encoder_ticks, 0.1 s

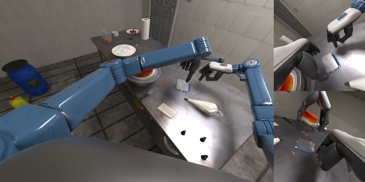R joints 51 31 -19 52 94 -85 -69, 879 -327 76, 4 41 -91, 35 85 40, 0, tips 30 62 114, 24 68 177, 9 62 105, -14 57 94, -32 55 85. L joints 73 1 -71 79 36 -87 62, 811 -200 158, 0 0 -100, -99 13 0, 110, tips 21 -1 177, 30 -132 178, 6 -132 178, -18 -133 173, -39 -134 152. Torso joints 383. Camera 137 15 655, 65 16 -75, 23 -97 0
2631,2395,1826,2642,3116,1086,1262,0,30,62,114,24,68,177,9,62,105,-14,57,94,-32,55,85,2881,2064,1236,2948,2456,1063,2752,110,21,-1,177,30,-132,178,6,-132,178,-18,-133,173,-39,-134,152,383

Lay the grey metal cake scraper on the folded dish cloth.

2633,2401,1829,2647,3118,1080,1266,0,30,62,114,24,68,177,9,62,106,-14,57,94,-32,55,85,2881,2064,1237,2947,2458,1063,2751,110,21,0,177,30,-132,178,6,-132,178,-18,-133,173,-39,-133,153,384
